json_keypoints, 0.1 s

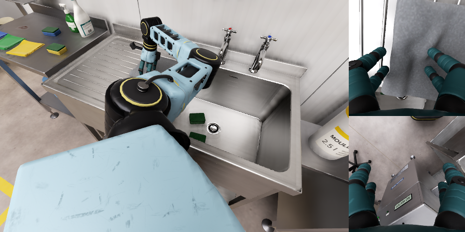R 418 -242 1168, 0 0 -100, 0 100 0, 112, tips 19 -66 131, 19 66 131, -19 66 131, -19 -66 131. L 175 725 942, -17 13 -98, 58 82 0, 65, tips 18 41 131, 19 -41 131, -19 -41 131, -19 41 131. Camera 78 71 1437, 20 56 -80, 94 -34 0
{"right": {"points": [418.2, -241.7, 1288.5, 418.0, -307.7, 1168.6, 418.0, -176.0, 1168.4], "thumb": [18.6, -65.9, 131.1], "index": [18.6, 65.8, 131.2], "middle": [-18.6, 65.8, 131.2], "ring": [-18.6, -65.8, 131.2]}, "left": {"points": [195.4, 710.4, 1059.6, 199.5, 760.4, 942.5, 150.3, 690.4, 942.2], "thumb": [18.2, 40.8, 130.8], "index": [18.6, -40.9, 131.4], "middle": [-18.6, -40.5, 131.3], "ring": [-18.6, 40.7, 131.2]}}

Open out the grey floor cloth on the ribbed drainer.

{"right": {"points": [418.3, -242.0, 1288.4, 418.1, -307.9, 1168.5, 418.0, -176.2, 1168.4], "thumb": [18.6, -65.8, 131.2], "index": [18.6, 65.7, 131.2], "middle": [-18.6, 65.7, 131.2], "ring": [-18.6, -65.7, 131.2]}, "left": {"points": [207.2, 712.7, 1092.9, 207.9, 760.8, 976.7, 162.6, 700.4, 976.0], "thumb": [18.2, 34.8, 130.8], "index": [18.6, -32.9, 130.9], "middle": [-18.6, -32.0, 130.8], "ring": [-18.6, 32.2, 130.7]}}
